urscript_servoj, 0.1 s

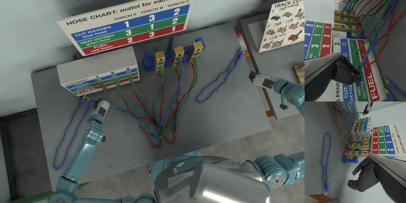R joints 132 100 -117 125 85 -49 -47, 448 -407 255, 57 -30 -77, 48 88 0, 10, tips 15 29 124, 15 65 125, 6 43 75. L joints 92 78 -97 117 47 -36 -7, 533 360 182, 55 38 -75, -59 81 -3, 0, tips 16 -39 125, 16 -56 127, 6 -45 63. Torso joints 348. Base. Camera 269 159 1274, 18 -6 -98, -27 -96 0
servoj([2.3032, 1.7434, -2.0422, 2.1827, 1.4766, -0.8490, -0.8204]) # right
rq_move(229) # right
set_thumb([0.015, 0.029, 0.124]) # right
set_index([0.015, 0.065, 0.125]) # right
set_middle([0.006, 0.043, 0.075]) # right
servoj([1.6125, 1.3663, -1.6922, 2.0444, 0.8283, -0.6291, -0.1190]) # left
rq_move(255) # left
set_thumb([0.016, -0.039, 0.125]) # left
set_index([0.016, -0.056, 0.127]) # left
set_middle([0.006, -0.045, 0.063]) # left
set_torso([0.348])
set_base([0.000, 0.000, 0.0000])

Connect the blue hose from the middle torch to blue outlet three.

servoj([2.3024, 1.7422, -2.0435, 2.1814, 1.4765, -0.8475, -0.8206]) # right
rq_move(228) # right
set_middle([0.006, 0.044, 0.075]) # right
servoj([1.6737, 1.3195, -1.6740, 2.0873, 1.0032, -0.6498, -0.2886]) # left
set_thumb([0.019, -0.073, 0.108]) # left
set_index([0.024, -0.019, 0.108]) # left
set_middle([0.006, -0.044, 0.063]) # left
